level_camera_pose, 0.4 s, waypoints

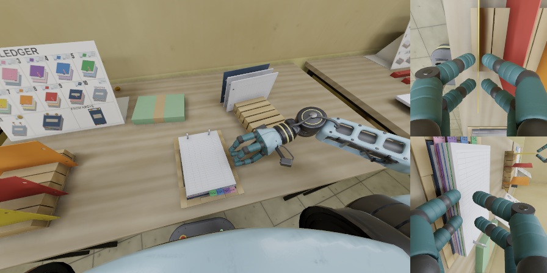R 90 370 205, -89 40 -24, -39 -92 -7, 13, tips 19 -29 132, 19 1 127, -19 2 127, -19 -30 131. L -502 266 21, 0 100 0, -22 0 98, 7, tips 18 11 131, 19 -12 131, -19 -11 131, -19 11 131. Base. Camera 446, 0 80 60, 100 0 0
R523593301411540476461408493013t500500500i500500500m500500500r500500500 L375567255500600500478500598007t500500500i500500500m500500500r500500500 B500500500

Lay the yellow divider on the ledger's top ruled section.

R526592301412540476460408493013t500501500m500501501r500502500
